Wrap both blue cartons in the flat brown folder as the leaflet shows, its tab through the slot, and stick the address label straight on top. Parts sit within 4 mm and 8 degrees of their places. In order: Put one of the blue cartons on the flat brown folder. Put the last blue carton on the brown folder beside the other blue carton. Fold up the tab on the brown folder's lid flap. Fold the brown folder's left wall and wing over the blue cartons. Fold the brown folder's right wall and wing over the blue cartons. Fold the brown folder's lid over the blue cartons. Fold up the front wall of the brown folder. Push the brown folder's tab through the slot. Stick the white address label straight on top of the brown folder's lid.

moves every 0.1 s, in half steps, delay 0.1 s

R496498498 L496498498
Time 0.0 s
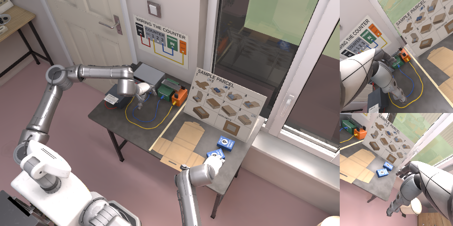C555 R535799382500600500556500583104t509490633i525612635m507613635r489613631e511770275 L460802486500600500444500417104t509510633i525388635m506387635r489387631e360750484

R496494498 L496496498
R498486499e501484503 L498488499e504492500
R498478499e499472502 L497476501e504482500
R496468498e499462502 L496468500e502472501
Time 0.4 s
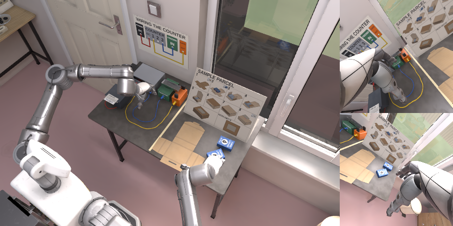C555 R535797382500600500556500583104t509490633i525612635m507613635r489613631e511768275 L460799486500600500444500417104t509510633i525388635m506387635r489387631e360747484

R496460498e499456502 L496460498e503464499
R496450498e501452503 L498452499e503460499
R496448498e500450504 L498448499e503458499
R496452500e501450503 L496452500e503460499
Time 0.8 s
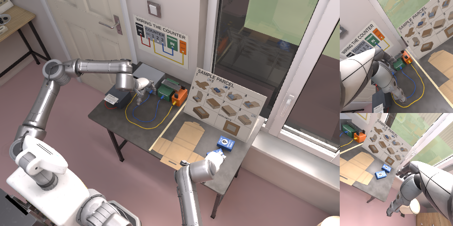C555 R535787382500600500556500583104t509490633i525612635m507613635r489613631e511759275 L460789486500600500444500417104t509510633i525388635m506387635r489387631e360738483

R496458498e501454503 L496458500e502464501
R496458498e499454502 L497460501e504462500
R498456499e499452502 L498458499e504462500
R498456499e501452503 L496456498e504462500
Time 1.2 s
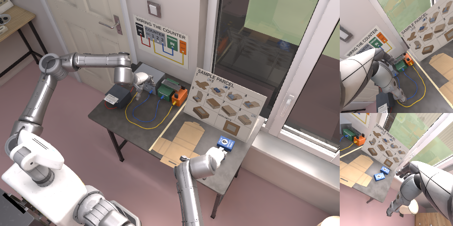C555 R535778382500600500556500583104t509490633i525612635m507613635r489613631e511750275 L460780486500600500444500417104t509510633i525388635m506387635r489387631e360729483

R496454498e501452503 L496456498e503460499
R494458499e499454502 L496460500e503462499
R496464498e499458502 L496464500e504468500
R498464499e499458502 L498464499e504468500
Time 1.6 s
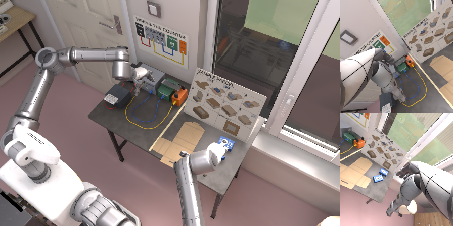C555 R535769382500600500556500583104t509490633i525612635m507613635r489613631e511741275 L460771486500600500444500417104t509510633i525388635m506387635r489387631e359720483

R498462499e501458503 L498464499e504468500
R496462498e501458503 L496462498e504468502
R496456498e499454502 L496456498e504462502
R494456499e499450502 L496456498e504458500
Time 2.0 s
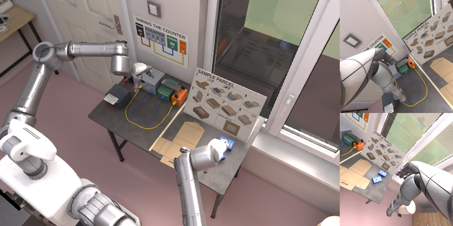C555 R535761382500600500556500583104t509490633i525612635m507613635r489613631e511733275 L460763486500600500444500417104t509510633i525388635m506387635r489387631e360712483

R496456498e499450502 L496456500e503460499
R496458498e499454502 L496458500e503464499
R496462498e501458503 L498462499e504468500
R496460498e501454503 L498462499e504466500
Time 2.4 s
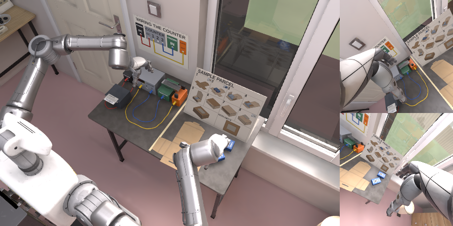C555 R535752382500600500556500583104t509490633i525612635m507613635r489613631e511724275 L460754486500600500444500417104t509510633i525388635m506387635r489387631e360703483

R496460498e499454502 L496462500e504464500
R496460500e501456503 L496460500e503464499
R496466500e501458503 L496466498e504468500
R496474498e500460500 L496474498e504472502
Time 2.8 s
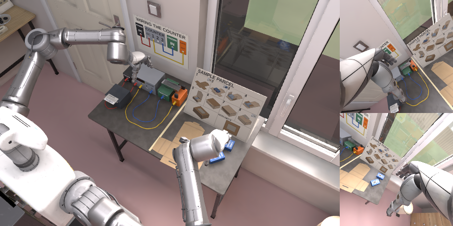C555 R535744382500600500556500583104t509490633i525612635m507613635r489613631e511716275 L460746486500600500444500417104t509510633i525388635m506387635r489387631e360695483

R496484498 L496484498e504484502
hold
hold
hold
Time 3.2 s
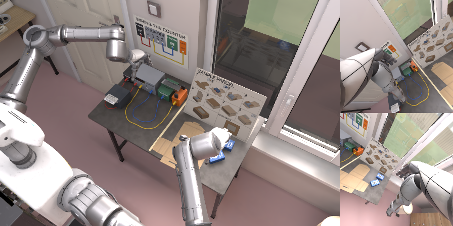C555 R535743382500600500556500583104t509490633i525612635m507613635r489613631e511713274 L460745486500600500444500417104t509510633i525388635m506387635r489387631e360693484

hold
hold
B502496500
B505488501
B510477503
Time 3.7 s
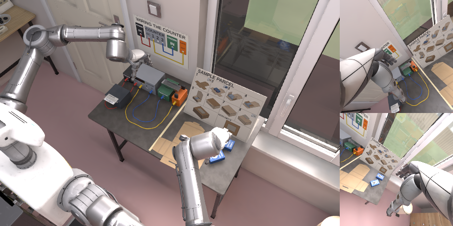C555 R535742382500600500556500583104t509490633i525612635m507613635r489613631e513713274 L461744486500600500444500417104t509510633i525388635m506387635r489387631e362693483

B514467504
B518459504
R507502495 B521453505
B524447506
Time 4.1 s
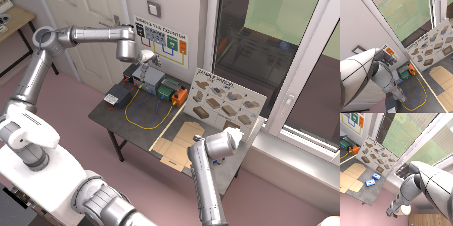C555 R552742381500600500555500583104t509490633i525612635m507613635r489613631e533713273 L476745484500600500445500417104t509510633i525388635m506387635r489387631e379693480

B525443506
B526442506
B526443506
L496498500 B525444506
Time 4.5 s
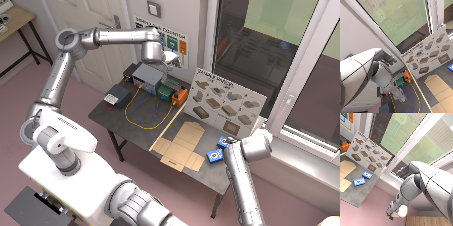C555 R579742379500600500553500585104t509490633i525612635m507613635r489613631e562713271 L501744481500600500447500416104t509510633i525388635m506387635r489387631e404693475

B522448506
B520454505
B517461504
B513469503
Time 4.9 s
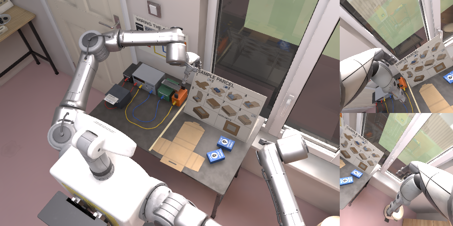C555 R602743379500600500552500585104t509490633i525612635m507613635r489613631e585713270 L523744479500600500448500415104t509510633i525388635m506387635r489387631e423693472

B509479502
B505489501
hold
hold
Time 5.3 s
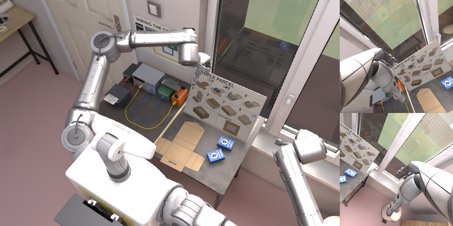C555 R610743378500600500552500586104t509490633i525612635m507613635r489613631e592713270 L530745478499600500448500414104t509510633i525388635m506387635r489387631e429693471

hold
hold
hold
hold
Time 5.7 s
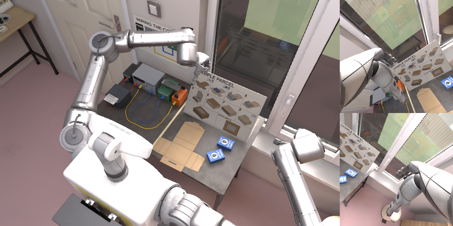C555 R609742379500600500552500586104t509490633i525612635m507613635r489613631e592713270 L529744479500600500448500414104t509510633i525388635m506387635r489387631e430693470

hold
hold
L494498499
R496498498 L499502493496500498500
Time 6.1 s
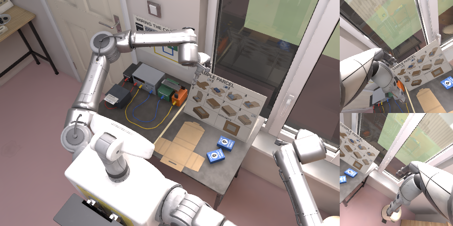C555 R610742378500600500552500586104t509490633i525612635m507613635r489613631e592713270 L530744479500600500448500414104t509510633i525388635m506387635r489387631e429693470

L508508479488498492500
L515514463478498485500e500516504
L521518446467496477500e495520506
L527516431452490470500e493532510
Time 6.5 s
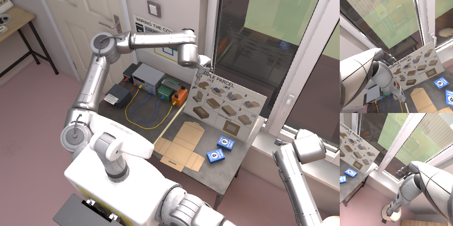C555 R610743378500600500552500586104t509490633i525612635m507613635r489613631e592713270 L533747472508599488449493414104t509510633i525388635m506387635r489387631e429696471

L532510415438486463500e488538512
L535500404424480459500e482546514
L536480402411472459500e480556515
L535456408397464460500e475564515
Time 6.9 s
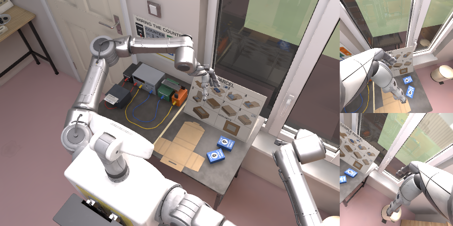C555 R610742378500600500552500586104t509490633i525612635m507613635r489613631e592713270 L542747451537576446455464418104t509510633i525388635m506387635r489387631e425704474

L532434429383456462500e476572513
L529416458368450466500e470576512
L521412499358444472500e467578509
L510422540353442478500e464586505
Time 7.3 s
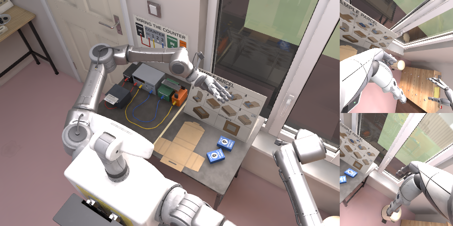C555 R610742378500600500552500586104t509490633i525612635m507613635r489613631e592713270 L552729437572500430462416461104t509510633i525388635m506387635r489387631e419718476

L502448574352444485500e466590501
L496486596355448493500e473598496
L489532606360452500500e476604491
L482576607365450504500e474606485
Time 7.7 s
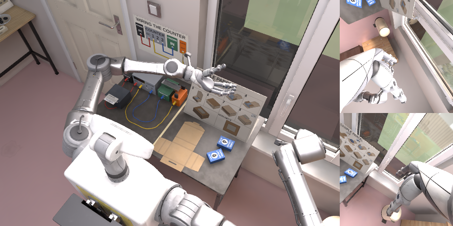C555 R610742378500600500552500586104t509490633i525612635m507613635r489613631e592713270 L553719457587451499456421542104t509510633i525388635m506387635r489387631e412735476

L474620601370450513500e474602481
L463656586372450521500e474596476
L451684561379450526500e471590473
L440702529386454534500e474582470
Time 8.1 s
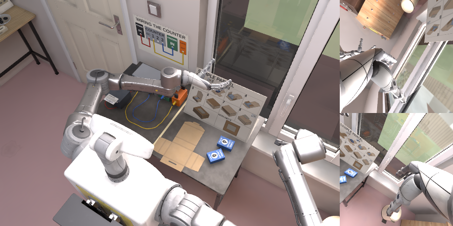C555 R610742378500600500552500586104t509490633i525612635m507613635r489613631e592713270 L547750481578495562438476575104t509510633i525388635m506387635r489387631e406755471

L431706496392458539500e473574469
L425698462400462541500e475566468
L419682437409466543500e475560468
L417658418419472543500e478548472
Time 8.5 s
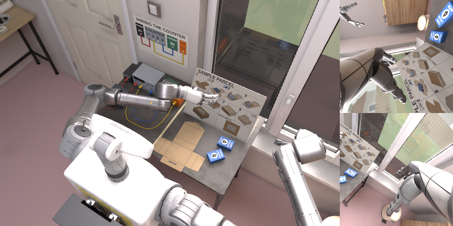C555 R610742378500600500552500586104t509490633i525612635m507613635r489613631e592713270 L531797478549566558419510557104t509510633i525388635m506387635r489387631e399771464

L420630408429478541500e481540475
L424604408439484539500e484534477
L432580414448488535500e487526481
L444556427458490528500e490520484
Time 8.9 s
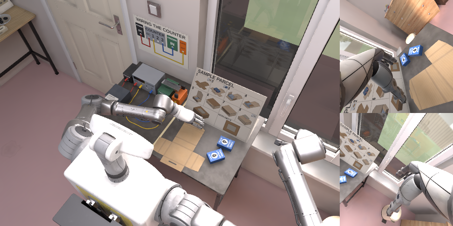C555 R610742378500600500552500586104t509490633i525612635m507613635r489613631e592713270 L513826457517596520408508538104t509510633i525388635m506387635r489387631e394779458

L456538443469494523500e494516488
L470522461480498515500e499508493
L484510479489500508500
L493502492
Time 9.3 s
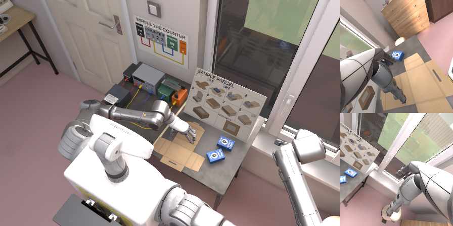C555 R610742378500600500552500586104t509490633i525612635m507613635r489613631e592713270 L504834445502600500406502534104t509510633i525388635m506387635r489387631e392782456

hold
hold
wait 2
L496496498
hold
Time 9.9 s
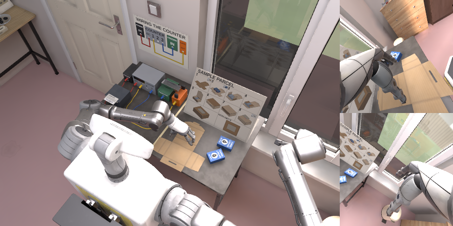C555 R610742378500600500552500586104t509490633i525612635m507613635r489613631e592713270 L504834444501600500406501534104t509510633i525388635m506387635r489387631e392782456

hold
L497520501t500499500i500501500m500501500r500501500
L497544501t501496501i500504501m500504500r500504500
L498552499500498500500t501493500i500507500m500508500r500508500
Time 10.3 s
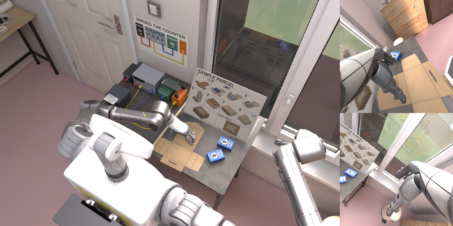C555 R610742378500600500552500586104t509490633i525612635m507613635r489613631e592713270 L504837444501600499406501534104t509509633i525389635m506388635r489387631e393783455

L496550498t501491500i500509500m500510500r500510500
L496550500t502490500i500510500m500510500r500510500
L497550501t502490500i500510500m500510500r500510500
L496550498t501494500i500505500m500505500r500505500
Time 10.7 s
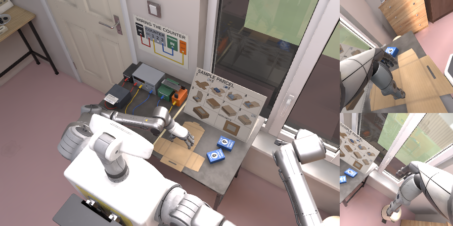C555 R610742378500600500552500586104t509490633i525612635m507613635r489613631e592713270 L504849444501600499406501533082t511498634i525400636m506400635r489400631e393788451

L496548498t501496500i500504500m500505500r500504500
L498534499t500491500i500504500
L498520499t500499500i500501500m500501500
L497514501m500501500r500501500
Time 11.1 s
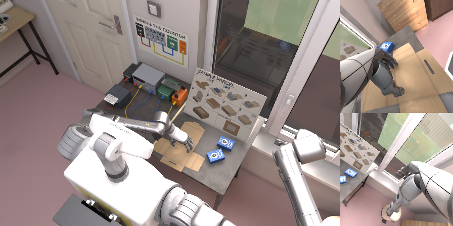C555 R610742378500600500552500586104t509490633i525612635m507613635r489613631e592713270 L504858444501600499406501533067t512489634i525407636m506406635r489405631e394791449

L496512500501498498500i500499500
L491508505500486500500
L487508509498474499500
L484508510499468497500
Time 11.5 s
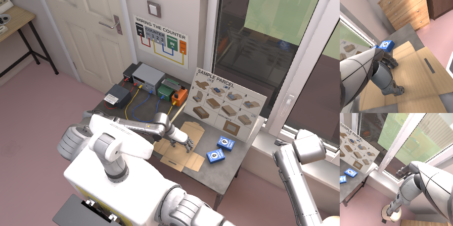C555 R610743378500600500552500586104t509490633i525612635m507613635r489613631e591713270 L503859445501600500403501526067t512489634i525406636m507406635r489405631e393794445

L484508510501468498500t499505500
L484508510500468500500
L485508508498468499500t499507501
L487508505499480497500
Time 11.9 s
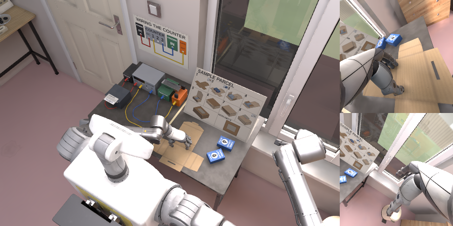C555 R610742378500600500552500586104t509490633i525612635m507613635r489613631e591713270 L501859448501600500400501502067t512489634i525406636m507406635r489405631e389800437

Lt499507500
Lt499508500
Lt499509500
hold
Lt498510499
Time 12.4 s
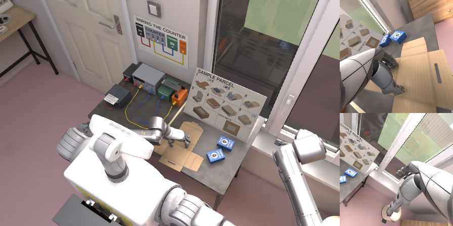C555 R610743378500600500552500586104t509490633i525612635m507613635r489613631e592712270 L501859448501600500400501497066t512489634i525406636m506407635r489405631e388801436

hold
L493510501501496498500
L489508504501484498500
L486508506500472500500
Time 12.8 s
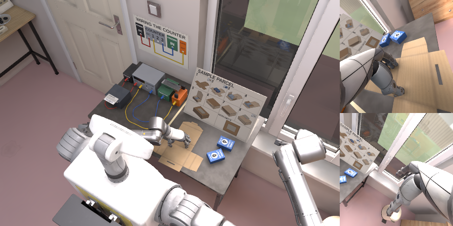C555 R610742378500600500552500586104t509490633i525612635m507613635r489613631e591712270 L501859448501600500400501494071t511494634i525406636m506407635r489405631e388803434

L485508508499466497500t499502500
L485508508501464498500t500491500i500504500m500503500
L485508508500464500500t501481500i500509500m500505500
L487508505500466500500t501476499i499512500m500506500
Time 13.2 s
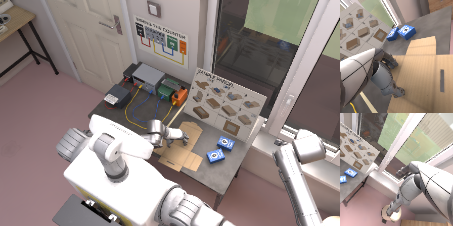C555 R610742378500600500552500586104t509490633i525612635m507613635r489613631e592712270 L498859450501600500405501470069t511493634i525408636m507408635r489405631e388809423

L490508502501478498500t501483500i500505500m500503500
L496508500t500493500i500499500m500499500
Lt499500500i500496500m500497500
Lt499503500i500495500m500497500
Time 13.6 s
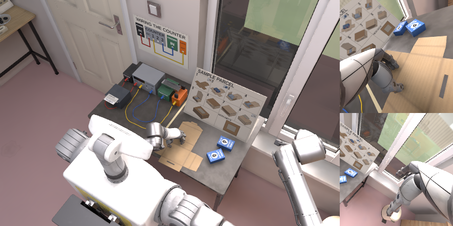C555 R610742378500600500552500586104t509490633i525612635m507613635r489613631e591712270 L497859451501600500409501458054t513483634i525414636m507411635r489405631e388811419

Lt499506500m500500501r500504500
Lt498510500i500495500m500498500r500501500
Lt498511500i500494500m500497500r500499500
Lt498512500i500496500m500496500
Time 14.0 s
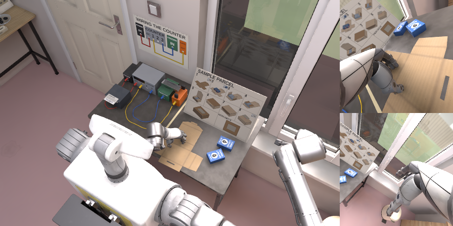C555 R610742378500600500552500586104t509490633i525612635m507613635r489613631e592712270 L497859451501600500409501458061t513486634i524408636m507409635r489407631e389811419

Lt498512500i500499500
Lt498511500
L494508499501496498500
L490508502501484498500t499508499
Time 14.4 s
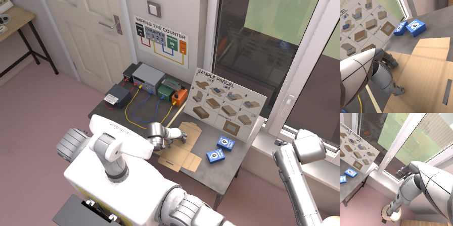C555 R610742378500600500552500586104t509490633i525612635m507613635r489613631e592712270 L497859451501600500409501458071t511493634i524406636m507406635r489406631e389812419

L487508505501472498500
L487508505501466498500t499505499m500501500
L487508505500464500500t500502500
L488508503500464500500t500501500
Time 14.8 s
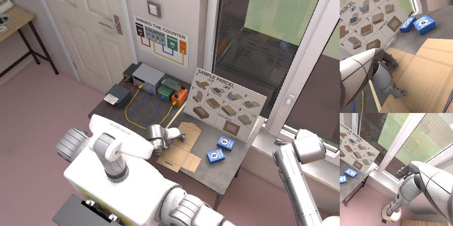C555 R610742378500600500552500586104t509490633i525612635m507613635r489613631e591712270 L496859452501600501420501440076t511498633i525406636m507405635r489406631e392816409

L487508505500468500500t500498501m499501501
L490508502500480500500t500497501
Lt501496500
Lt501495500
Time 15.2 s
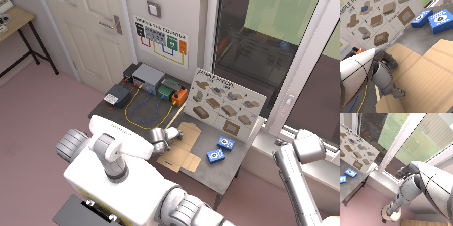C555 R610742378500600500552500586104t509490633i525612635m507613635r489613631e591712270 L495859453501600501432501427075t511497634i525406636m507406635r489406631e395818403

Lt501494500
Lt501493500m498501500
Lt501492500
L496498500t501493501i500499500m498500501r500498500
L494460504500502500500m499500501
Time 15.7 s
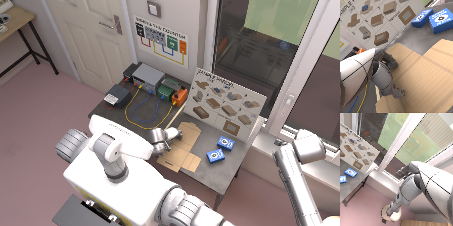C555 R610742378500600500552500586104t509490633i525612635m507613635r489613631e591712270 L494859453501600501432501427073t511495633i525406636m506405635r489405631e395818403

L487422509500508500500t500498500m500499500r500499500
L472424517500518500500t500502500m501499500e465476554
L457448524500530500500t500503500e441466567
L450464529500536500500m501500500
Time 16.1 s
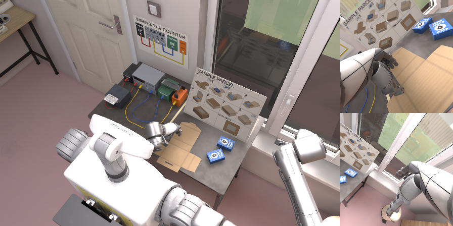C555 R610742378500600500552500586104t509490633i525612635m507613635r489613631e592713270 L490846456501600501425502434070t512491634i525405636m506405636r489404631e387814413

L449474533498536499500
L450480531498536499500t500501500
L451480532499536497500
L451480532498536499500
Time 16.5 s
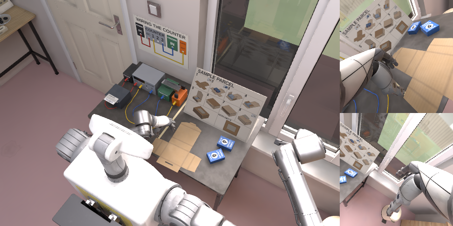C555 R610742379500600500552500586104t509490633i525612635m507613635r489613631e592713270 L480841462501600501410502457072t511493634i525405636m506405636r489404631e372802426

L450480531498536499500
L450478531498536499500
L450478531498534499500
L451480532498534499500
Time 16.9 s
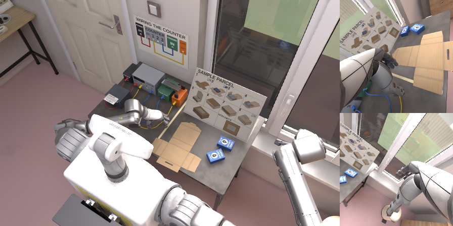C555 R610742378500600500552500586104t509490633i525612635m507613635r489613631e592713270 L469837469501600500401501483072t511493634i525405636m506405636r489404631e360786438

L451480532500536500500
L450480531500536500500
L456482528498532499500
L474486517498520499500
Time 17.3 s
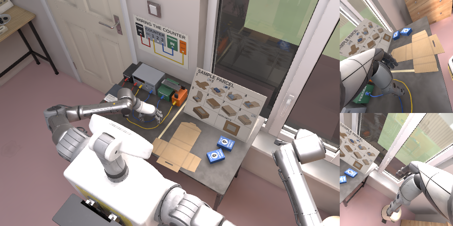C555 R610742379500600500552500586104t509490633i525612635m507613635r489613631e592713270 L459834476501600500400501510072t511493634i525405636m506405636r489404631e354771446

L490492506
hold
hold
hold
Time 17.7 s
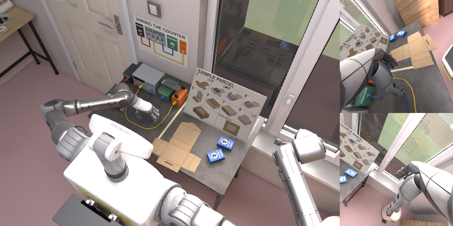C555 R610742378500600500552500586104t509490633i525612635m507613635r489613631e592713270 L457833478502600499401502516072t511493634i525405636m506405636r489404631e354769446

R501502498
R508512497501496503500e503510504
R516528499499492506500e506524505
R521544501500488509500e510540511
R525562508499482511500e513554515
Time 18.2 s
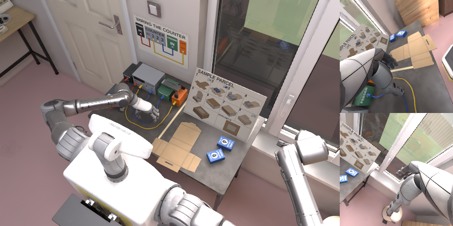C555 R612747379497600499548502588104t509490633i525612635m507613635r489613631e593719271 L457833478502600499401502516072t511493634i525405636m506405636r489404631e354769447

R523578518500476513500e517568526 Le502504501
R517594530502470514500e519582540
R506608547505462513500
R489622565506456512500
